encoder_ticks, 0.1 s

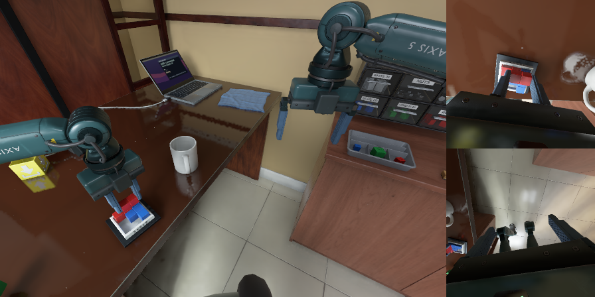R joints 107 30 -91 87 -75 98 -122, 490 -128 196, 0 0 -100, 0 -100 0, 110. L joints 88 70 -91 124 -91 88 112, 363 280 53, -1 0 -100, 84 -54 -1, 40. Torso joints 250. Base. Camera 115 12 440, 78 11 -62, 14 -99 0
3267,2393,1011,3040,1189,3165,658,110,3055,2844,1009,3464,1008,3051,3320,40,250,0,0,2048

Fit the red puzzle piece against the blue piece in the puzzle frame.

3267,2392,1011,3039,1189,3165,658,110,3051,2844,1007,3464,1003,3047,3320,0,250,0,0,2048
